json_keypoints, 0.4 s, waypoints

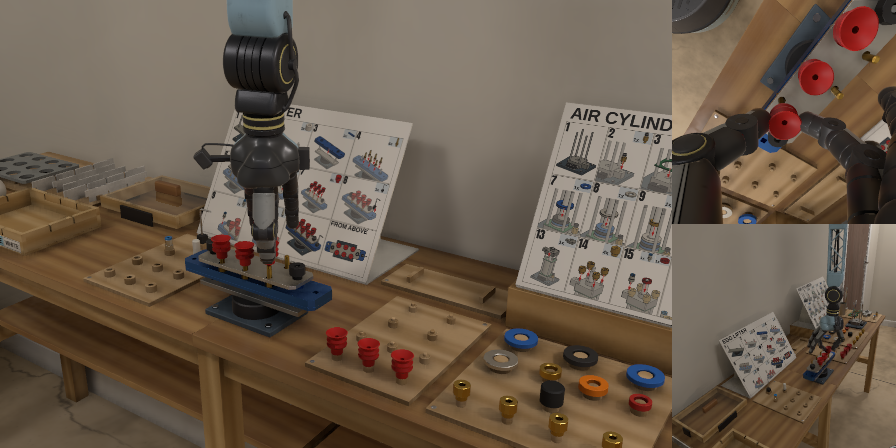R 583 -52 928, 4 3 -100, 85 52 5, 23, tips 0 -24 175, 30 95 176, 0 23 177, -30 94 176. Base. Camera -279 -722 1381, 79 50 -36, 53 -85 -1
{"arm": {"points": [577.9, -55.6, 1048.0, 564.4, -63.1, 927.1, 601.1, -40.5, 929.3], "thumb": [0.0, -23.9, 175.2], "index": [30.3, 95.2, 176.4], "middle": [0.0, 22.6, 177.4], "ring": [-30.3, 94.4, 176.0]}, "base": [0.0, 0.0, 0.000]}

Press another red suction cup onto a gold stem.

{"arm": {"points": [578.0, -55.7, 1042.4, 570.6, -59.6, 921.9, 595.2, -44.4, 923.3], "thumb": [0.0, 1.4, 163.6], "index": [30.3, 95.1, 176.4], "middle": [0.0, -16.5, 158.4], "ring": [-30.3, 95.2, 176.6]}}
